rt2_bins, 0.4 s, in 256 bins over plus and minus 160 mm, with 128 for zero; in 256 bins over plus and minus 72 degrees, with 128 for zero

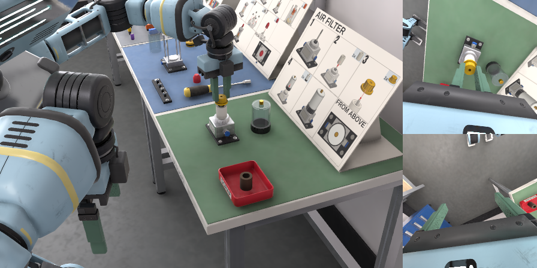R 380 -207 263, 0 0 -100, 0 100 0, 110. L 564 383 126, 0 0 -100, 89 46 0, 23. Base. Camera 558 -724 774, -4 82 -57, 100 1 -5

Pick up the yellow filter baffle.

0 128 128 128 128 128 128 0 128 128 122 128 128 129 255 128 128 128
